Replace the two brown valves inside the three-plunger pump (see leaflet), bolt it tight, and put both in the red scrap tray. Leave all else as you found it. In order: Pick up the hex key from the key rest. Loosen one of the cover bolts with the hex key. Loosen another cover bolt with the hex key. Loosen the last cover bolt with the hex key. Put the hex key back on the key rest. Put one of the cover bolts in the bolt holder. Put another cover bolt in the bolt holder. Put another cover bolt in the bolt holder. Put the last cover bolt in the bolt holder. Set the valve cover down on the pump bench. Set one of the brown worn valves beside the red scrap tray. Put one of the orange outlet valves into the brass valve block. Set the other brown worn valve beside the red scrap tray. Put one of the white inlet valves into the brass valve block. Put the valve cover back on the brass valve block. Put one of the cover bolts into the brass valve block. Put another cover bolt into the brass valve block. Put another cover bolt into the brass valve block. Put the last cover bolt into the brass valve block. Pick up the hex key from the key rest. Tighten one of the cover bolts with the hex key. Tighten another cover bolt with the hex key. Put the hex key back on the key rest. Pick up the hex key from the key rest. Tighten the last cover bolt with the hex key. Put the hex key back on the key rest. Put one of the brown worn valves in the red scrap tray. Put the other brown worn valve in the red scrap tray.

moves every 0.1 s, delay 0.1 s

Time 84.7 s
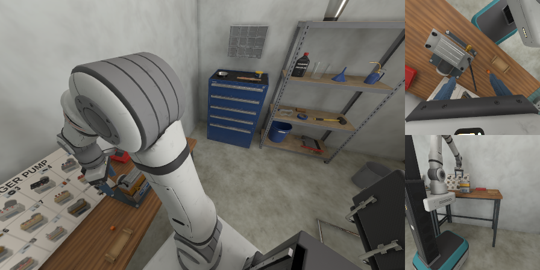C541 R408626321507599486539484409080e475522288 E449540

R501502502474499484500
R502502501473499484500
R501503502473499484460
R500504501473498483460
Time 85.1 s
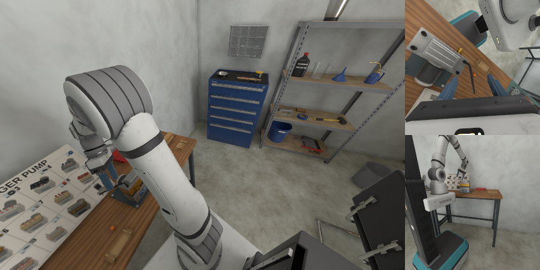C541 R408627322528583452532444423056e458530302 E449540

R499505500473498483460
R500505500475499484500
R501505499479499487500
R504505496487500492500
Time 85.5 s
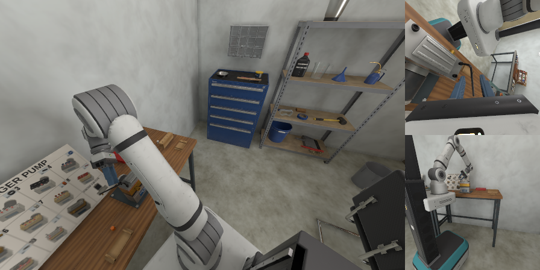C541 R408630322543556430519418446020e444543315 E449540

R506505492
R505503493499500499500
hold
hold
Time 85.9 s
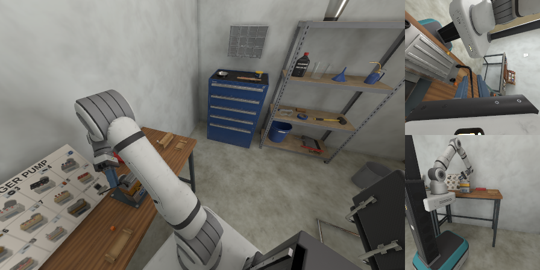C541 R409631320544554428517416448020e442545316 E449540

hold
hold
R500500500500500500480
hold
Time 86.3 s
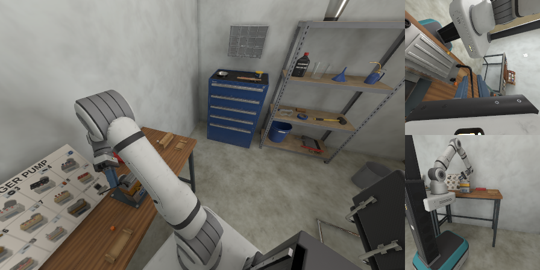C541 R409631320544554428517416448020e442545316 E449540

hold
hold
hold
hold
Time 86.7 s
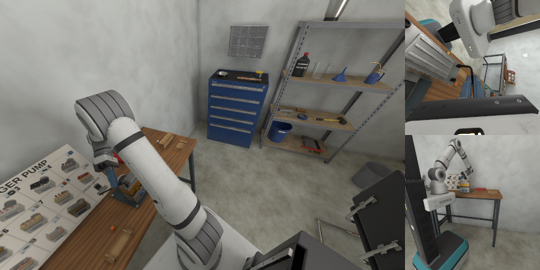C541 R409631321544554428517416448004e442545316 E449540

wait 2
R502496501496500505500
R503492502492500509500
R503487502492501509500
R502484501495500506500
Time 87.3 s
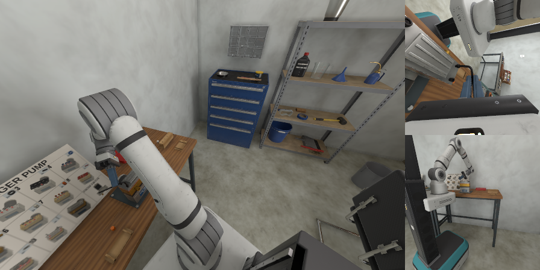C541 R410629321539552424525414455004e445543317 E449540

R504480505500499503500
R508479514505497503500
R518489532512494507500
R528502548517490511500
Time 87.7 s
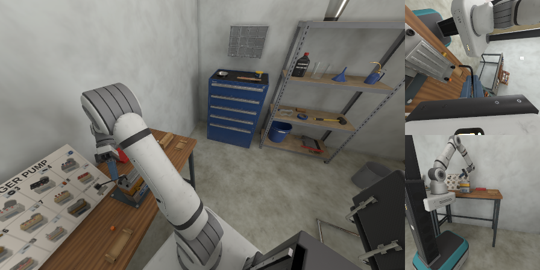C541 R413622327539559429532419451004e451539316 E449540

R533511558520488513500
R533514561522487515500
R532517562522488516500
R532519564521488517500
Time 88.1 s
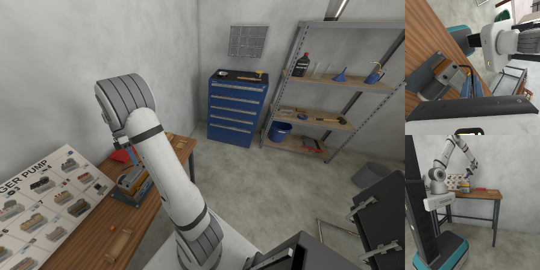C541 R428627353532585458558448437004e461534315 E449540

R530522563520488517500
R529524562519488517500
R530525560518488518500
R532524559517488519500
